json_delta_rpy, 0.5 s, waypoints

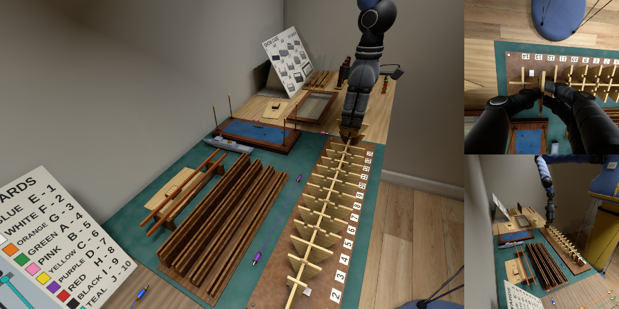R 480 -328 142, 3 10 -99, 21 97 10, 0, tips 0 -11 176, 15 10 178, -15 10 178. Base. Camera 571 338 509, 34 -73 -59, -93 -34 -12

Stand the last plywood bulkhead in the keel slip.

{"arm": {"position": {"x": -2.1, "y": -0.4, "z": -20.5}, "rotation": {"roll": -0.1, "pitch": -0.1, "yaw": 0.4}, "thumb": {"thumb_x": 0.0, "thumb_y": 24.2, "thumb_z": -12.8}, "index": {"index_x": 0.0, "index_y": -18.5, "index_z": -8.5}, "middle": {"middle_x": 0.0, "middle_y": -19.3, "middle_z": -9.3}}, "base": {"forward": 0.0, "left": -0.1, "turn_left": 0.0}}
